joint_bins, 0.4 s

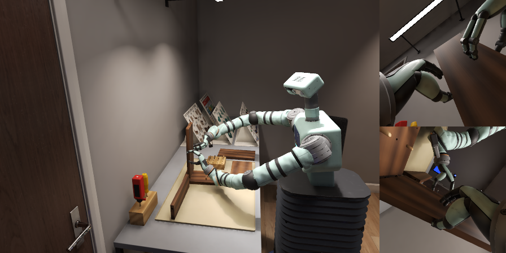R joints 73 54 -72 71 -8 39 -8, 674 -120 187, 85 46 -26, -44 89 13, 45, tips 9 11 104, 18 68 105, 4 68 105. L joints 65 15 -74 54 76 84 -62, 678 -7 178, 97 -23 1, -1 -8 -100, 47, tips 8 -13 104, 14 -75 105, 3 -70 106. Torso joints 230. Base. Camera 349 1390 821, 21 -93 -31, -98 -21 -4

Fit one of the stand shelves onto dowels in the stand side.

128 127 128 127 128 129 128 94 130 128 129 128 128 128 128 128 128 128 128 128 127 128 128 129 149 128 128 128 128 128 128 128 128 128 128 128 128 128
